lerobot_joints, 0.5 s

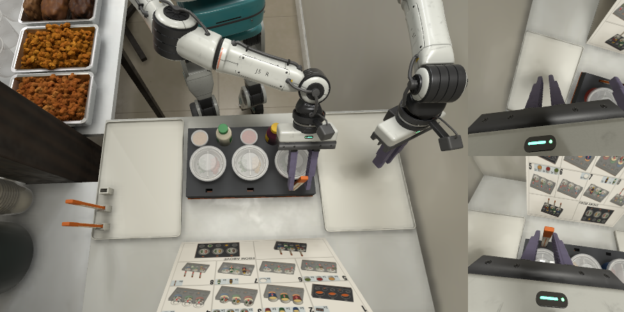R joints 100 -10 -110 51 71 -72 84, 684 24 136, 62 -18 -77, -28 -96 0, 32. L joints 106 18 -112 42 -75 77 -149, 694 240 168, 26 4 -97, 15 -99 0, 16. Torso joints 360. Camera 762 -165 807, -29 7 -96, 30 95 -2
{"right_j1.pos": 99.7, "right_j2.pos": -9.9, "right_j3.pos": -109.6, "right_j4.pos": 51.0, "right_j5.pos": 70.6, "right_j6.pos": -71.8, "right_j7.pos": 83.6, "right_grip.pos": 25, "left_j1.pos": 105.8, "left_j2.pos": 18.2, "left_j3.pos": -112.0, "left_j4.pos": 42.2, "left_j5.pos": -75.1, "left_j6.pos": 77.1, "left_j7.pos": -149.2, "left_grip.pos": 13, "t1.pos": 359.6}

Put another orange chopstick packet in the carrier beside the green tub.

{"right_j1.pos": 102.7, "right_j2.pos": -8.9, "right_j3.pos": -111.1, "right_j4.pos": 56.5, "right_j5.pos": 72.7, "right_j6.pos": -72.7, "right_j7.pos": 87.3, "right_grip.pos": 25, "left_j1.pos": 106.0, "left_j2.pos": 18.3, "left_j3.pos": -112.0, "left_j4.pos": 42.4, "left_j5.pos": -75.1, "left_j6.pos": 77.2, "left_j7.pos": -149.1, "left_grip.pos": 13, "t1.pos": 358.6}
